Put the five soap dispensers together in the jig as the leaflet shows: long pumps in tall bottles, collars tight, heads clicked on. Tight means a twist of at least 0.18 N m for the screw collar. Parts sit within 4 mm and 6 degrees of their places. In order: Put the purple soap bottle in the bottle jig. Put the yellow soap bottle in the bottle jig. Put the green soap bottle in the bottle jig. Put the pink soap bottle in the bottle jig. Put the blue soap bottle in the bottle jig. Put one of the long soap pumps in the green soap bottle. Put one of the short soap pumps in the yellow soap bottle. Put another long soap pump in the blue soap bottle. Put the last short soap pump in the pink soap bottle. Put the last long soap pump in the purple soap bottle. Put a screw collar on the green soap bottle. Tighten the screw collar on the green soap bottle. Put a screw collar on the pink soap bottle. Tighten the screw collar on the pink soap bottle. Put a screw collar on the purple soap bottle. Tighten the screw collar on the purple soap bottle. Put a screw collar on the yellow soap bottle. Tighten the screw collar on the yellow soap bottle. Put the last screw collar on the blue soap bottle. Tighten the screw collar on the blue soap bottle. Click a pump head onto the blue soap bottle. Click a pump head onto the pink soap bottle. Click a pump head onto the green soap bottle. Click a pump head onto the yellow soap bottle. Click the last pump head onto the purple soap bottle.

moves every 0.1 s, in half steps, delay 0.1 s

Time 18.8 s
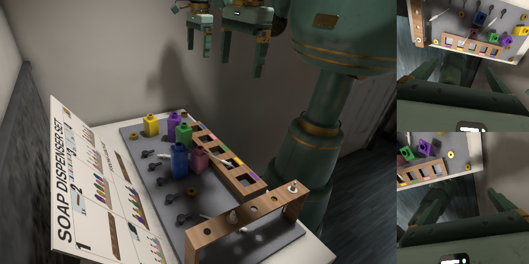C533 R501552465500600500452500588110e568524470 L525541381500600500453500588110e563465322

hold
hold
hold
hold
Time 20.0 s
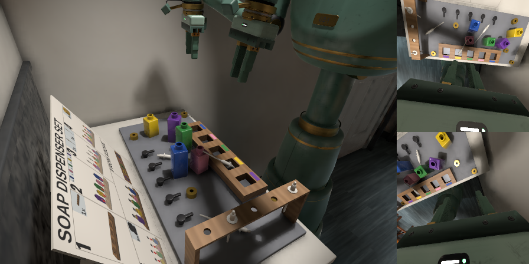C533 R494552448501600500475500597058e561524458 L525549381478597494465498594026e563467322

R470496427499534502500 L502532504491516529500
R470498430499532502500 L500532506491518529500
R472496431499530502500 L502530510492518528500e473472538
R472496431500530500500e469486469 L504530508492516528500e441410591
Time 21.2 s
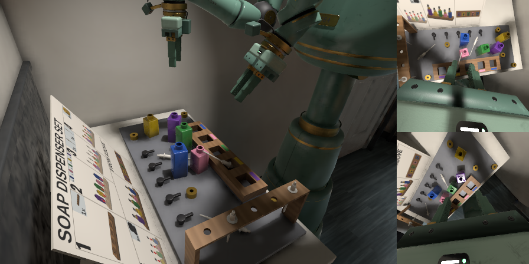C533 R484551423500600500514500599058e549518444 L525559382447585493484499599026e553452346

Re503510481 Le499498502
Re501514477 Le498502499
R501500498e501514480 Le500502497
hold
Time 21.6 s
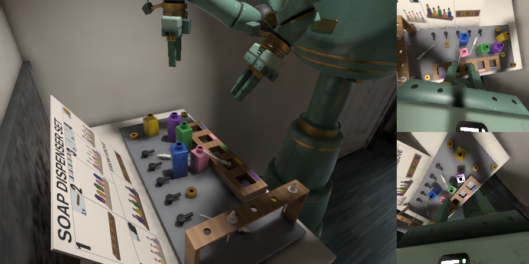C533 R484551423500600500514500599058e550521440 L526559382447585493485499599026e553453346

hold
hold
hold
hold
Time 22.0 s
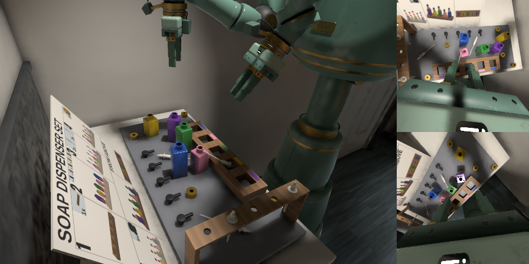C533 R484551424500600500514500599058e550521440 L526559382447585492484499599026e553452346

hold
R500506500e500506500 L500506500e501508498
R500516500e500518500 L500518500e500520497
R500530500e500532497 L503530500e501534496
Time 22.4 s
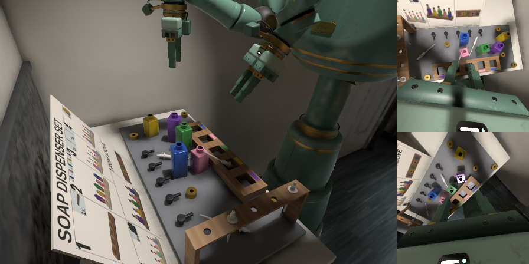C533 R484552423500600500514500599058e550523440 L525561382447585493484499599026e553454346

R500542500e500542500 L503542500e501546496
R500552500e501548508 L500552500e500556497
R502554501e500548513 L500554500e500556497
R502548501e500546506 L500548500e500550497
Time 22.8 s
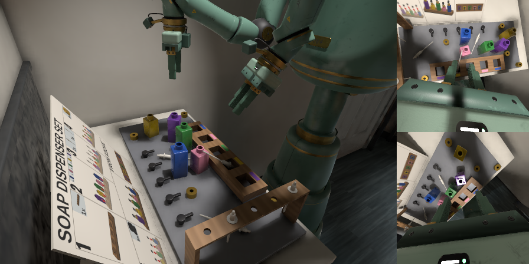C533 R484563423500600500514500599058e550532441 L526571382447585493484499599026e553465345

R500542500e501544498 L500542500e498544499
R501540498e500544497 L502540501e498544499
R501542498e500544497 L502540501e498544499
R502546501e500544500 L500544500e498546499
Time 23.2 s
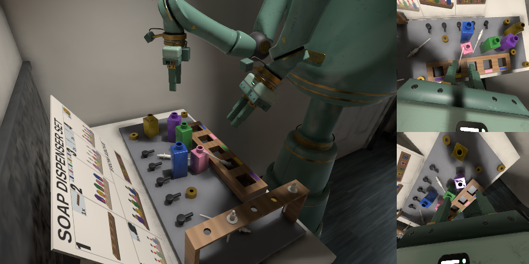C533 R484572423500600500514500599058e550541441 L526581382447585492484499599026e553475344

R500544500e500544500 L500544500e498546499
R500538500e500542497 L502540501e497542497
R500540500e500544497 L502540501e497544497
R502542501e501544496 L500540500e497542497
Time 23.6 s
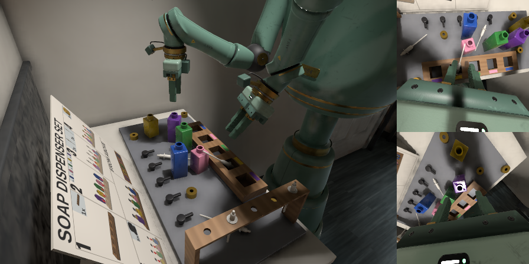C533 R484581423500600500514500599058e550551441 L526590382447585493484499599026e552484344

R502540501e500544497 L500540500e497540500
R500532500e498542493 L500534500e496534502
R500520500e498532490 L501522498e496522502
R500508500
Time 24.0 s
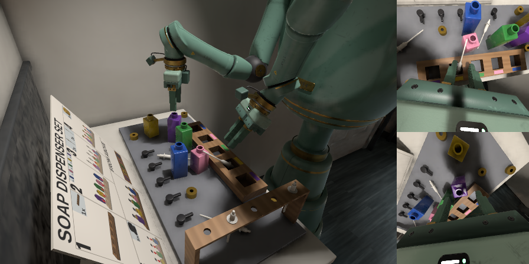C533 R484588424500600500514500599058e550559439 L525597382447585493485499599026e551491344

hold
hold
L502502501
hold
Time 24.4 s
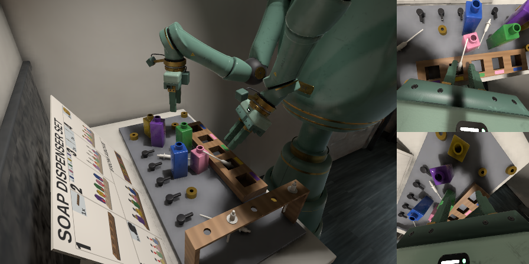C533 R484588423500600500514500599058e549559439 L526597382447585493485499599026e551491344

hold
R494500495 L497504500500500497500e502506491
R483500489 L493508499501500493500e504514483
R466502479 L488516498500502487500e506520471
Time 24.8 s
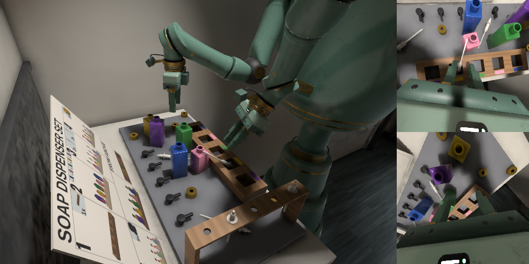C533 R482588422500600500514500599058e547559440 L525598382449586492484499599026e552492342

R454504471500498500500 L484522497501504483500e509526468
R446506465 L481526494502504479500e509530471
R446510465499496502500 L481528497502502479500e509532477
R460524476 L486528498503502484500
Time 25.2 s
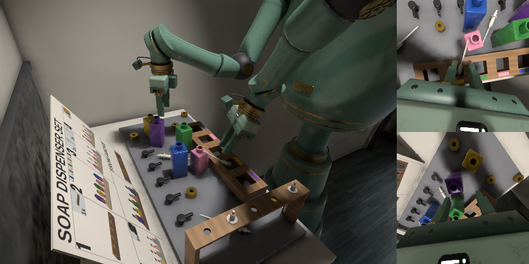C533 R471590416501600500513499599058e536555442 L521603381462592494486500599026e553499337

R479536488 L487524500502502491500e508530491
R493548496 L490526499e512538489
R500550500 L490526497e512542489
R501542498 L493524496500500500500
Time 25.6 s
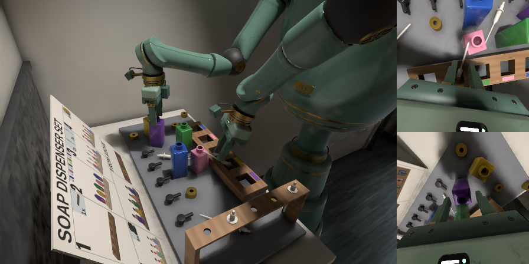C533 R468599414500600500512500599058e532554447 L519609381466594496487500599026e555506335

R501530498 L494520498
R500514500 L496510499
L500504500
hold
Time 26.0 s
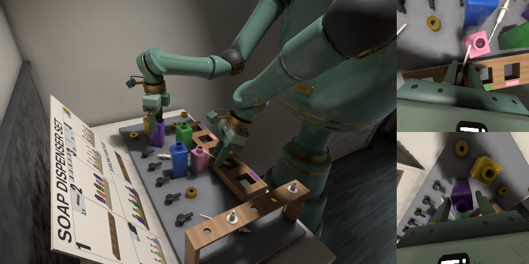C533 R468603414500600500512500599058e532555448 L518611380466594496487500599026e556509335

hold
hold
hold
R502500501502500501460 L500500500500500500474
R502500501502500501460
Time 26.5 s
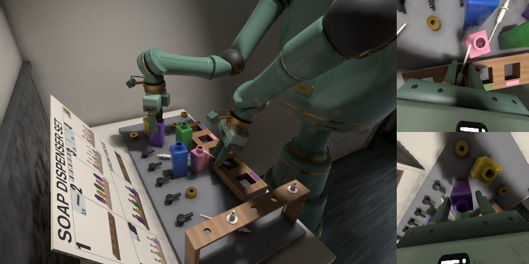C533 R468603414500600500512500599044e532555448 L518612380466594496487500599024e556509335

R500500500500500500460
R500500500498500499490
R501500498500500500490
R503500500500500500490
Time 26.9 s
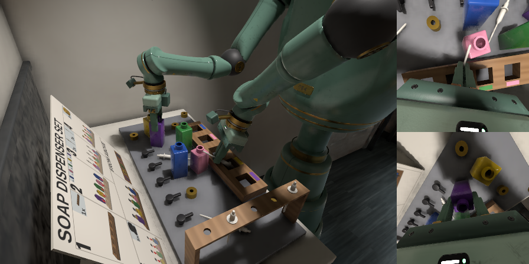C533 R468603414500600500512500599042e532555448 L518612380466594496487500599003e556509335

hold
hold
R500500500
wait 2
Re493496515
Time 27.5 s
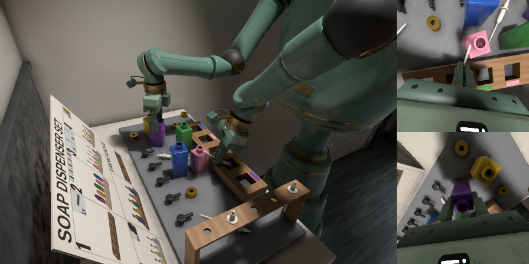C533 R468603414500600500512500599042e532555448 L518612380466594496487500599003e556509335

R500498500e480492536
R500498500e470488548
Re465484551
Re463478550
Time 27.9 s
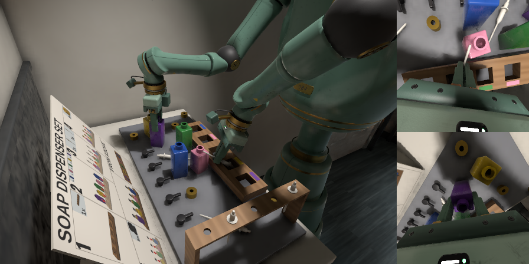C533 R468603414499600501512499599042e527553457 L518612380466594495487500599003e556509335

Re461472549
Re461468546
Re461466540
Re460462535
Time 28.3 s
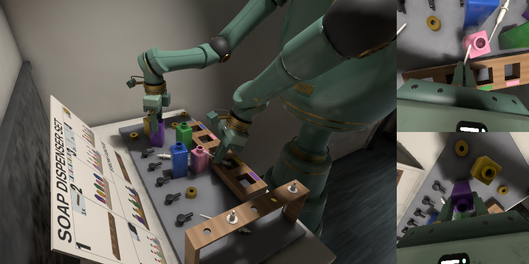C533 R468603414499600500512500599042e519546466 L518612380466594496487500599003e556509336

R500496500e464464530 L502496501
R500486500 L500488500
R502474501 L500476500
R501460498 L500464497
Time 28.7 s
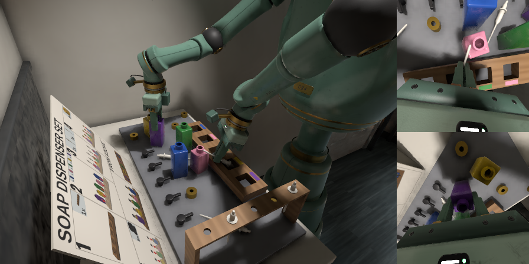C533 R468601414500600500512500599042e514541471 L517609380466594496487500599003e556507335

R504452501500498500500 L500458497
R510456506500494500500 L500456494500498497500
R522468511500488500500 L501456490501494496500
R537484521501478498500 L502450479502488494500
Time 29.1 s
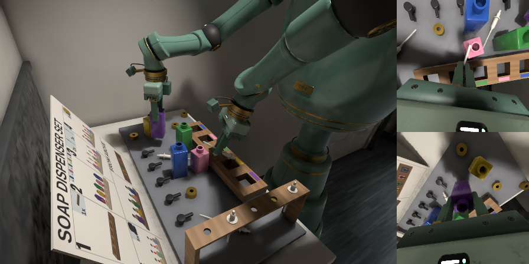C533 R471592415499600500508500600042e513539475 L517600379467594495486500599003e555499332

R550494527501470498500e507492551 L506444468502482491500
R558498531500466500500 L508436457502476488500
R559500532500466500500 L510432451503472487500
R559500532500466497500 L508430447504472485500
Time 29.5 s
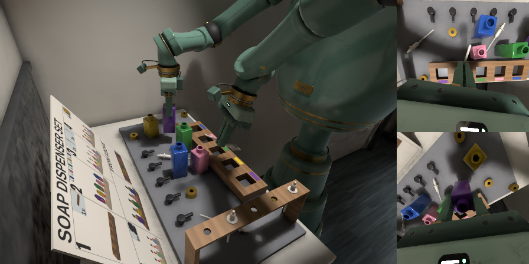C533 R482592421499600500485500599042e516538486 L519587371475597493470499595003e557489324

R559500532500466497500 L504434440504472485500
R561500530501464498500 L499446431505474488500e531468448
R560500525500466500500 L495452422506476490500
R558500509500472500500 L493458421506476490500
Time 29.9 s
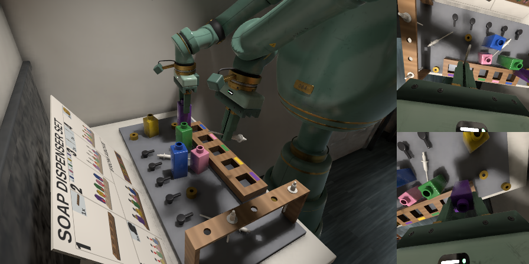C533 R494591427499600500461500592042e520536495 L519575357485599493453499588003e564481313

R554500486501480498500 L492458420506476490500
R549500455501490498500e497528466 L492458420506476490500
R545500428 L492456417506476492500
R544500420 L495458420505476491500
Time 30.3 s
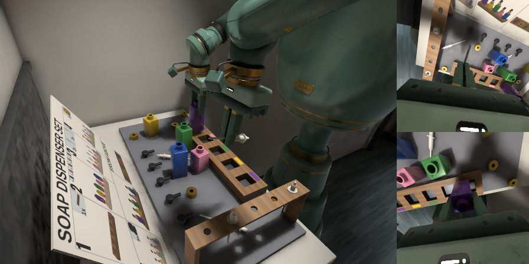C533 R505592419500600500452500588042e520541490 L517567340493600496438499578003e571477304

R546496418 L494458424505478491500
R550498422 L496466436505482491500
R549498424 L496472449505484494500
R549498421e508522423 L496482465504488495500
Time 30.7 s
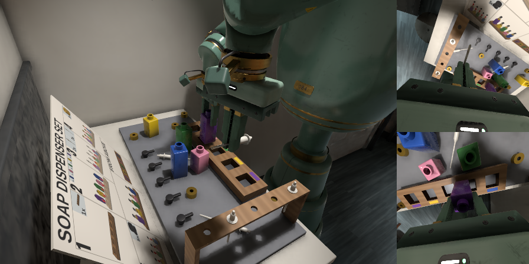C533 R515592403500600500452500588042e519545474 L516559326499600500427499569003e577474299

R547498419 L498488477
R547498419 L501494490498498499500
R547498422
R547498422
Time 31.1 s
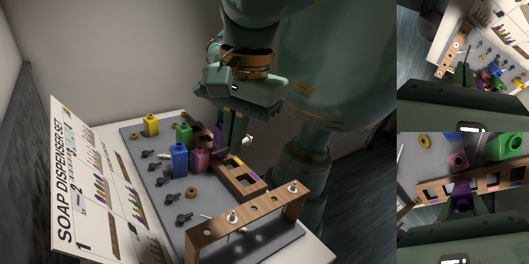C533 R524592386500600501453499588042e521548457 L516557323500600500425500567003e577473299

R547498422e525506421
R544498427
R540500434
R532502446
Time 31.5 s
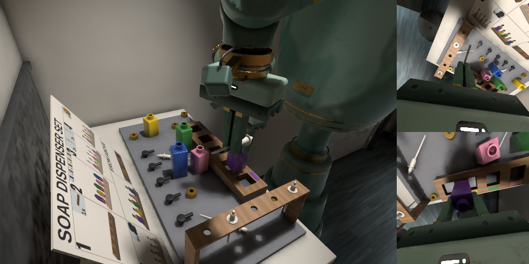C533 R533592372500600501452499588042e525549445 L516558323500600500425500567003e577473299

R525504461
R518508473
R511508483
R505506494
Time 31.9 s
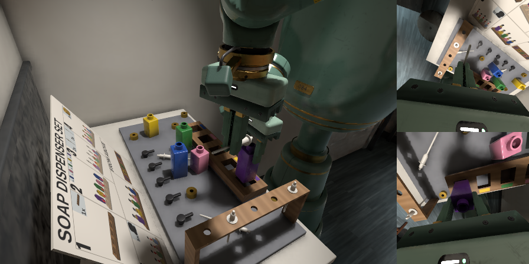C533 R538593364500600500452500588042e529548435 L516558323500600500425500567003e577473299

hold
hold
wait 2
R501500498500498500500
hold
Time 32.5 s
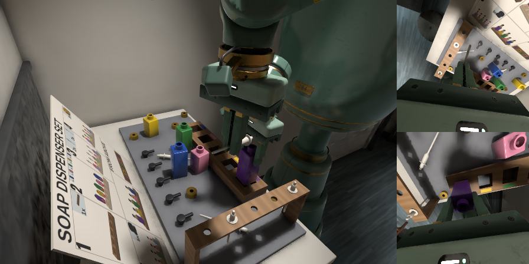C533 R538594364500600500452500588042e529548435 L516558323500600500425500567003e577473299

R502500501500498500500
R502498501500496500500
R502500501
R502500501500498500500
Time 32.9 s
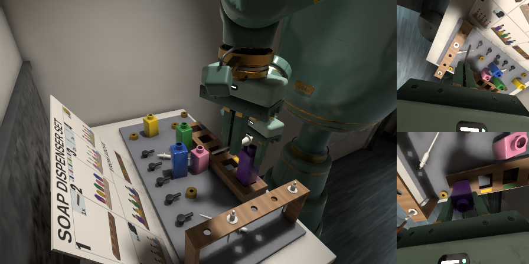C533 R538594363500600500450500587042e529548435 L516558323500600500425500567003e577473299

R502500501500498500500
R501500498500496500500
hold
R502502501
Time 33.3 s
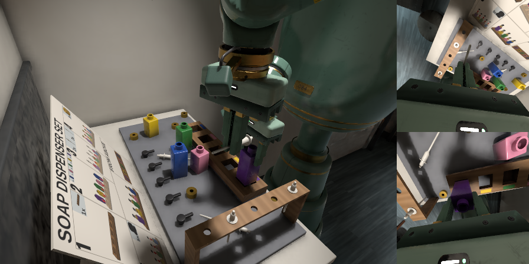C533 R538594363500600500448500586042e530548435 L516558323500600500425500567003e577473299

R502504501
R502506501
R500506500
R500508500
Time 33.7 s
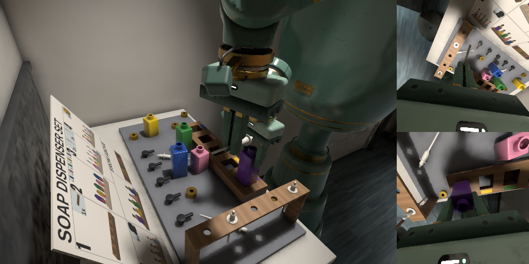C533 R538595363500600500448500586042e530549435 L516558323500600500425500567003e577473299

R502508501
hold
hold
hold
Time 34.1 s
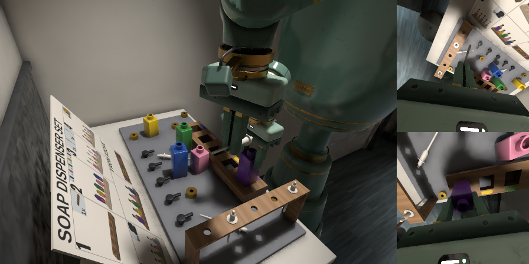C533 R538597363500600500448500586042e530549435 L516558323500600500425500567003e577473299

R500506500
R500512500
R500514500
R501514498
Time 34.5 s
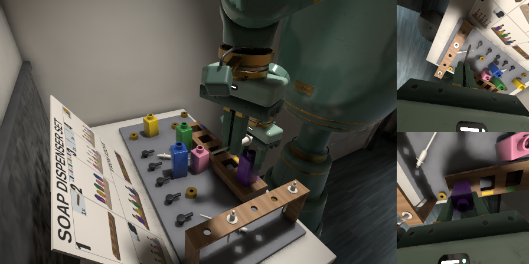C533 R538598363500600500448500586042e531549435 L516558323500600500425500567003e577473299

R502516501
R502514501
hold
hold
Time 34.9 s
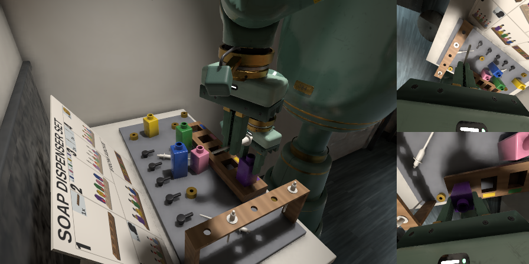C533 R538601363500600500448500586042e532550436 L516557323500600500425500567003e577473299

R500502500500500500515
R500502500500500500514
hold
hold
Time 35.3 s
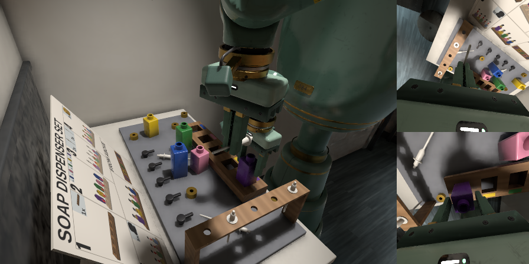C533 R538602363500600500448500586056e532550435 L516558323500600500425500567003e577473299

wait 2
R500488500
R498476499
R497460500
R496450502
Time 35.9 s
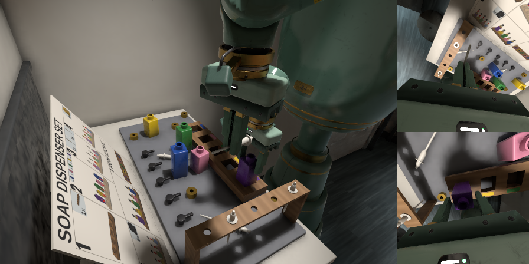C533 R538597363500600500448500586056e530549435 L516558323500600500425500567003e577473299

R490446505
R481454513500498500500e481490507
R463470531
R446488548501498498500
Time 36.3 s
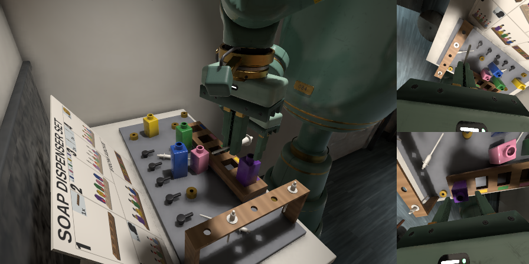C533 R533588366500600500448500585056e526547438 L516558323500600500425500567003e577473299

R435498558501496498500
R433500561500496500500
R431500560500496500500e480498561
R433500561
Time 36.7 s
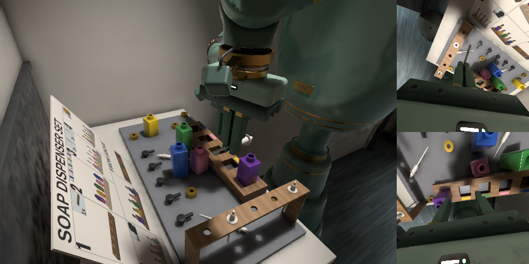C533 R519587379500600499445501584056e520546450 L516558323500600500425500567003e577473299

R433502561502496501500
R433502561
R433500561500496500500
R433498561e491492550
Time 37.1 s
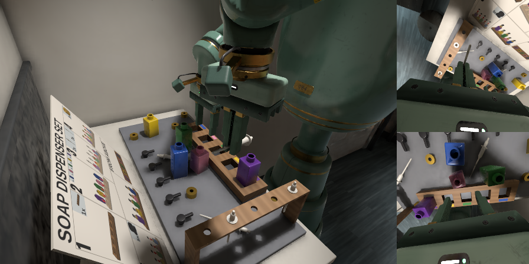C533 R505588391500600499443500582056e516544463 L516558323500600500425500567003e577473299

R433498561500498500500
R433500561502496501500
R431500560502496501500
R430500558502496501500
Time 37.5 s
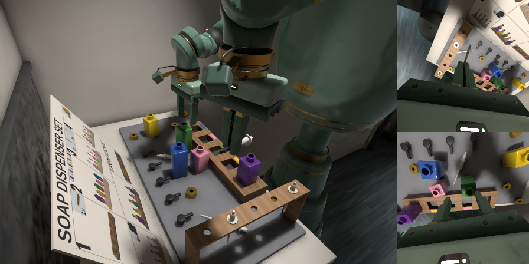C533 R490588404500600500441500581056e514541472 L516558323500600500425500567003e577473299

R432500555500494500500
R431502554500494500500
R428504554500494500500e497492519
R428506554500494503500
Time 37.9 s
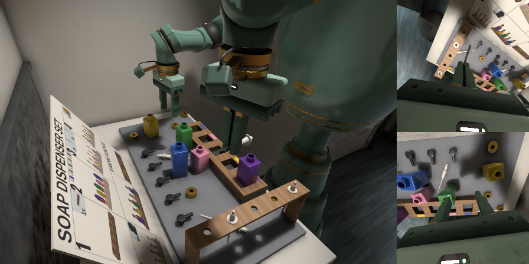C533 R475588416501600500438501578056e513538478 L516558323500600500425500567003e577473299

R433510554500494503500
R438512552502494501500
R454524542500496500500
R471534531
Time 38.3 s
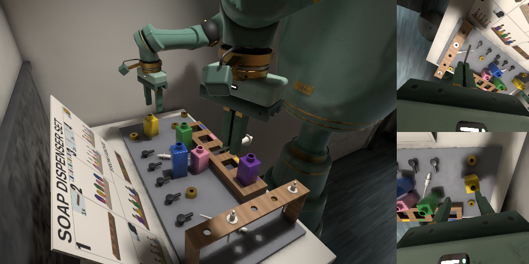C533 R463591425500600500435500576056e512537479 L516557323500600500425500567003e577473299

R486532522
R493522515
hold
R500502503
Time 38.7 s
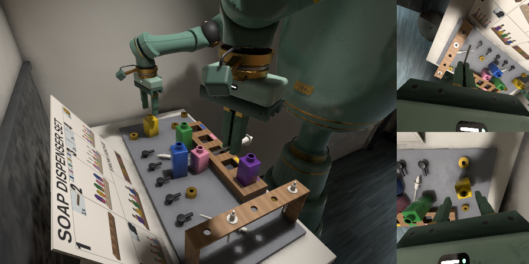C533 R460597429500600500434500576056e513538479 L516557323500600500425500567003e577473299

hold
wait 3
R501508498
R501518498
R500528500
